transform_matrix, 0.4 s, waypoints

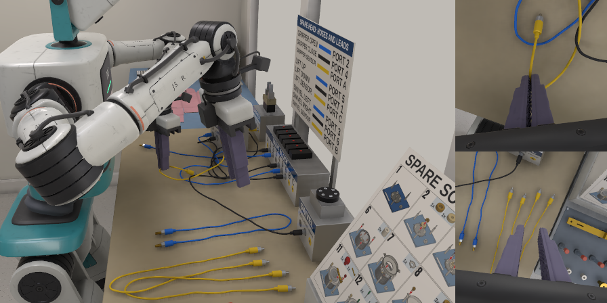R 406 -351 1099, 19 5 -98, 25 -97 0, 23. L 267 102 899, 0 1 -100, 54 -84 0, 3. Base. Camera 270 -1067 1497, 14 89 -43, 99 -15 1
right matrix: 0.950 0.249 0.188 0.406 0.244 -0.968 0.052 -0.351 0.195 -0.004 -0.981 1.099; gripper: 0.023
left matrix: 0.844 0.536 0.002 0.267 0.536 -0.844 0.005 0.102 0.004 -0.003 -1.000 0.899; gripper: 0.003
base: 0.000 0.000 0.000

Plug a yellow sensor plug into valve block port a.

right matrix: 0.950 0.249 0.189 0.406 0.244 -0.968 0.052 -0.351 0.196 -0.004 -0.981 1.099
left matrix: 0.675 0.738 0.001 0.255 0.738 -0.675 -0.001 0.066 0.000 0.001 -1.000 0.883; gripper: 0.000
